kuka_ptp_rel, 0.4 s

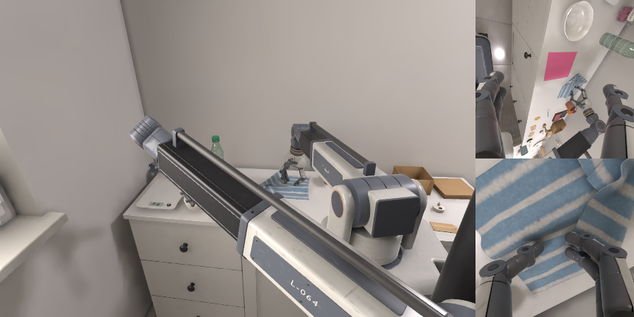R joints 74 85 116 6 -79 -48, 223 -701 819, 12 -6 -99, 88 -45 13, 27, tips 0 -23 145, 12 21 147, -12 21 147. L joints -35 102 232 33 -92 139, 521 -326 1039, -21 -52 -83, 23 -85 47, 126, tips 0 75 145, 12 -74 147, -12 -74 147. Torso joints 601. Camera 242 363 1478, 18 -87 -46, -98 -18 -5

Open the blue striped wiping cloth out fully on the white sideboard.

R: PTP_REL {A1 -0.91, A2 0.19, A3 6.7, A4 -1.06, A5 -0.83, A6 1.13}
R: GRIP(51.4)
R: SET_thumb({thumb_x 0.0, thumb_y -8.5, thumb_z -0.6})
R: SET_index({index_x 0.0, index_y 3.9, index_z 0.0})
R: SET_middle({middle_x 0.0, middle_y 3.9, middle_z 0.0})
